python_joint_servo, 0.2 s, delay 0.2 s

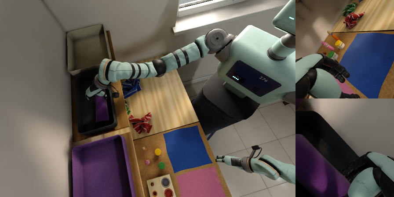R joints 67 37 9 66 44 -115 57, 649 -440 401, 11 -6 -99, 85 -51 12, 37, tips 12 5 104, 17 54 106, 3 54 106. L joints 58 78 -74 128 70 -43 35, 388 185 153, 0 0 -100, -63 77 0, 34, tips 13 -16 105, 17 -63 105, 3 -63 105. Torso joints 300. Base. Camera 625 -75 955, -23 -33 -92, -71 70 -7
right.servo_j([1.175, 0.652, 0.149, 1.150, 0.770, -2.000, 0.993])
right.gripper.move(0.037)
right.move_thumb(0.012, 0.005, 0.104)
right.move_index(0.017, 0.054, 0.106)
right.move_middle(0.003, 0.054, 0.106)
left.servo_j([1.005, 1.357, -1.297, 2.234, 1.221, -0.751, 0.607])
left.gripper.move(0.034)
left.move_thumb(0.013, -0.016, 0.105)
left.move_index(0.017, -0.063, 0.105)
left.move_middle(0.003, -0.063, 0.105)
torso.move(0.300)
base.move(0.000, 0.000, 0.000)

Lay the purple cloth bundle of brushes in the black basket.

right.servo_j([1.218, 0.647, 0.167, 1.061, 0.797, -2.051, 0.993])
right.gripper.move(0.022)
right.move_thumb(0.013, 0.020, 0.104)
right.move_index(0.017, 0.044, 0.103)
right.move_middle(0.003, 0.050, 0.104)
left.move_thumb(0.012, -0.016, 0.105)
